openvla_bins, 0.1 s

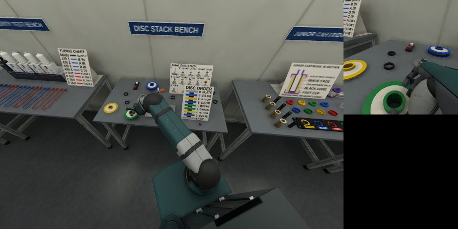R -359 -29 1036, -62 47 63, 3 -79 62, 35, tips 15 12 111, 15 82 112, 6 43 74. Base. Camera 850, 0 -62 -79

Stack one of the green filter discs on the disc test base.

126 131 132 128 128 128 85 128 129 128 128 126 128 128 128 128 128 128 128
